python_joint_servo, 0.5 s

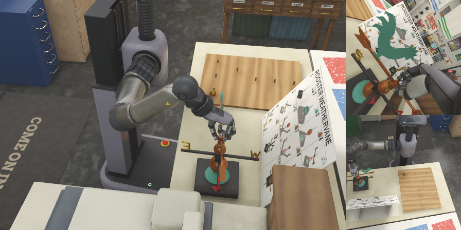R joints 144 85 79 82 -87 -92 -17, 424 -472 1006, 8 -11 -99, 98 21 6, 13, tips 13 26 105, 21 54 106, 5 49 105, -8 36 47. Torso joints 572. Base. Camera 486 -1252 1799, -19 71 -67, 97 25 -1
arm.servo_j([2.512, 1.492, 1.370, 1.431, -1.520, -1.605, -0.298])
arm.gripper.move(0.013)
arm.move_thumb(0.013, 0.026, 0.105)
arm.move_index(0.021, 0.054, 0.106)
arm.move_middle(0.005, 0.049, 0.105)
arm.move_ring(-0.008, 0.036, 0.047)
torso.move(0.572)
base.move(0.000, 0.000, 0.000)

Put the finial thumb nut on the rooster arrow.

arm.gripper.move(0.035)
arm.move_thumb(0.013, 0.016, 0.105)
arm.move_index(0.020, 0.063, 0.106)
arm.move_middle(0.005, 0.063, 0.105)
arm.move_ring(-0.008, 0.034, 0.053)
